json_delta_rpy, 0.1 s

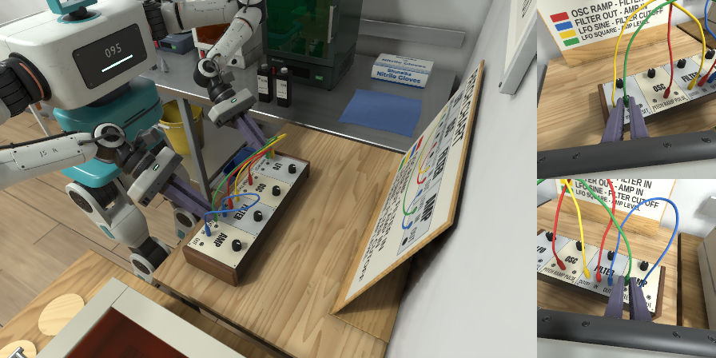R 523 -174 101, 75 15 -64, 20 -98 0, 10. L 523 80 101, 76 -17 -63, -22 -98 0, 10. Base. Camera 889 -517 657, -37 62 -69, 88 48 -4

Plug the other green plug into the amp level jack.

{"right": {"position": {"x": -0.7, "y": -0.4, "z": -1.0}, "grip": 0.00}, "left": {"position": {"x": 0.0, "y": -0.8, "z": -0.2}, "rotation": {"roll": 0.0, "pitch": 0.0, "yaw": 0.3}, "grip": 0.00}}
